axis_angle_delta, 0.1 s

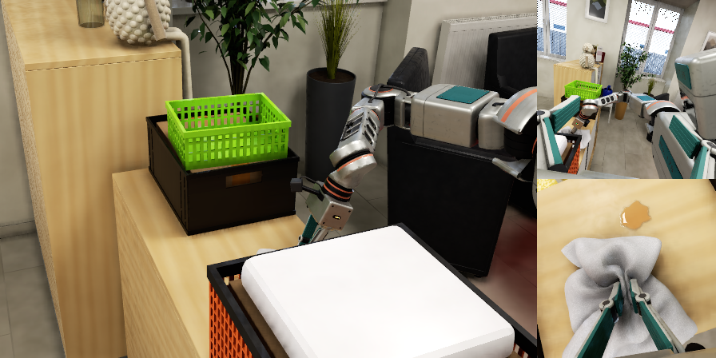R 592 -375 837, 39 -6 -92, -16 -99 0, 13. L 348 72 1329, -8 -99 -7, -100 8 -1, 144. Camera 1159 653 1662, -38 -80 -47, -91 41 4

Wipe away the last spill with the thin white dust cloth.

right position: 4.4 -2.4 -0.4; rotation: -0.20 -0.56 -0.80 2.5; gripper: 0.8
left position: 0.0 0.0 0.0
